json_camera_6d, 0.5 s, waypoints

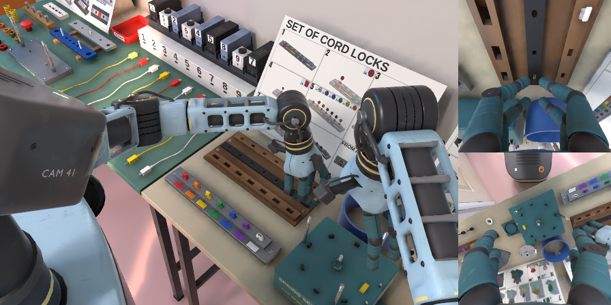R 197 108 636, 2 68 73, -40 -66 63, 112, tips 19 -66 131, 19 66 131, -19 66 131, -19 -66 131. L 182 98 932, 26 81 52, 70 -53 48, 12, tips 18 14 131, 19 -14 131, -19 -14 131, -19 14 131. Base. Camera 791, -2 -68 -73
{"right": {"position": [0.197, 0.108, 0.636], "rotation": [-0.918, 0.300, -0.260, -0.396, -0.665, 0.633], "gripper": 0.112, "thumb": [0.019, -0.066, 0.131], "index": [0.019, 0.066, 0.131], "middle": [-0.019, 0.066, 0.131], "ring": [-0.019, -0.066, 0.131]}, "left": {"position": [0.182, 0.098, 0.932], "rotation": [-0.662, -0.244, 0.709, 0.704, -0.527, 0.476], "gripper": 0.012, "thumb": [0.018, 0.014, 0.131], "index": [0.019, -0.014, 0.131], "middle": [-0.019, -0.014, 0.131], "ring": [-0.019, 0.014, 0.131]}, "base": [0.000, 0.000, 0.000]}

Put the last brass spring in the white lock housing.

{"right": {"position": [0.197, 0.108, 0.636], "rotation": [-0.918, 0.301, -0.259, -0.396, -0.666, 0.632], "gripper": 0.112, "thumb": [0.019, -0.066, 0.131], "index": [0.019, 0.066, 0.131], "middle": [-0.019, 0.066, 0.131], "ring": [-0.019, -0.066, 0.131]}, "left": {"position": [0.182, 0.103, 0.938], "rotation": [-0.660, -0.244, 0.710, 0.704, -0.529, 0.474], "gripper": 0.007, "thumb": [0.018, 0.010, 0.131], "index": [0.019, -0.010, 0.131], "middle": [-0.019, -0.009, 0.131], "ring": [-0.019, 0.009, 0.131]}, "base": [0.000, 0.000, 0.000]}
